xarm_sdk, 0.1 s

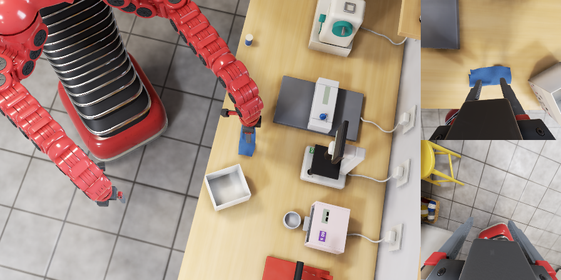R 648 -203 42, 0 0 -100, -52 -85 0, 80. L 695 340 72, 10 6 -99, 79 -61 4, 42. Camera 1081 -94 1657, -26 18 -95, 52 86 2
right.set_servo_cartesian([647.6, -203.5, 41.8, 179.9, 0.0, -31.5])
right.set_gripper_position(850)
left.set_servo_cartesian([695.4, 340.1, 72.3, 177.6, -6.2, 52.8])
left.set_gripper_position(445)

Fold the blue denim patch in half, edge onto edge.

right.set_servo_cartesian([647.9, -203.3, 41.5, 179.9, 0.1, -31.5])
left.set_servo_cartesian([692.6, 341.8, 42.0, 179.5, -1.4, 51.7])
